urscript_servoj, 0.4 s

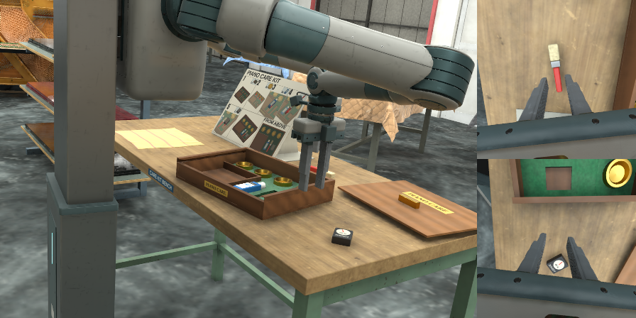R joints 78 39 -103 133 69 -82 -1, 413 -152 107, 0 0 -100, 99 12 0, 42. L joints 73 32 -86 81 76 -83 -18, 679 211 89, 0 1 -100, -93 -38 0, 35. Torso joints 843. Base. Camera -323 -1192 526, 43 86 -28, 90 -43 9
servoj([1.3577, 0.6835, -1.7924, 2.3181, 1.1981, -1.4263, -0.0120]) # right
rq_move(172) # right
servoj([1.2762, 0.5661, -1.5041, 1.4224, 1.3296, -1.4450, -0.3220]) # left
rq_move(186) # left
set_torso([0.843])
set_base([0.000, 0.000, 0.0000])

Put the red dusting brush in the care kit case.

servoj([1.4193, 0.7951, -1.8569, 2.2954, 1.2209, -1.3505, -0.4346]) # right
servoj([1.2755, 0.5654, -1.5046, 1.4211, 1.3288, -1.4442, -0.3223]) # left
set_base([0.000, 0.000, 0.0001])
